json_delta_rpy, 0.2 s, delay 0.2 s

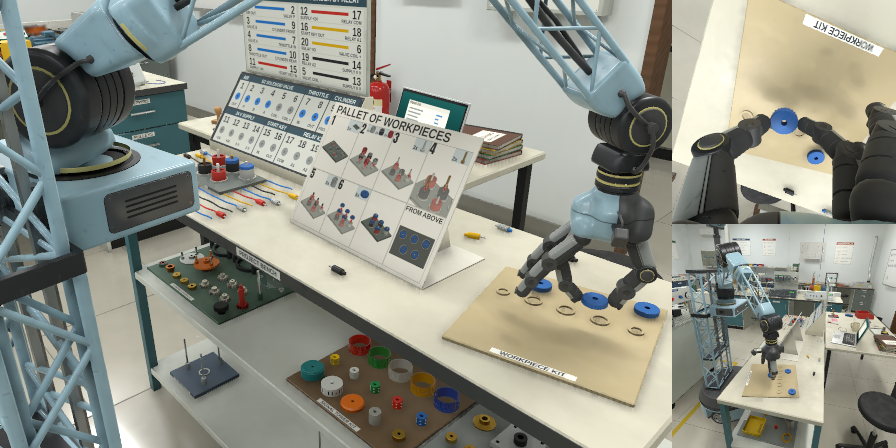R 565 -599 83, 1 0 -100, -39 92 0, 36, tips 0 -30 176, 30 110 168, 0 29 178, -30 110 168. Base. Camera -310 -841 566, 68 62 -41, 67 -74 -1

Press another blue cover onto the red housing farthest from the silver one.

{"arm": {"position": {"x": -11.9, "y": 41.8, "z": 14.9}, "rotation": {"roll": 0.2, "pitch": 0.2, "yaw": 0.5}, "grip": 0.13}}
